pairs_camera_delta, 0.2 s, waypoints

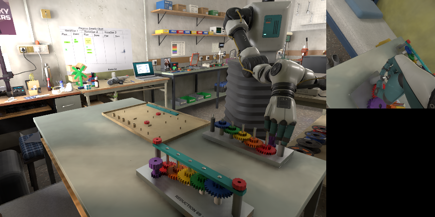R 349 104 574, 0 95 30, -45 27 -85, 5, tips 17 32 107, 18 59 108, 6 45 63, -10 43 57, -22 42 51. Base. Camera 1160, -3 -95 -30

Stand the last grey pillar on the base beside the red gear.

position x=+0 y=+0 z=+1 grip=-3 thumb thumb_x=+0 thumb_y=+1 thumb_z=-1 index index_x=+0 index_y=-3 index_z=-1 middle middle_x=+0 middle_y=+0 middle_z=+0 ring ring_x=+0 ring_y=+0 ring_z=+0 little little_x=+0 little_y=+0 little_z=+0 | base forward=+0 left=+0 turn_left=+0.0
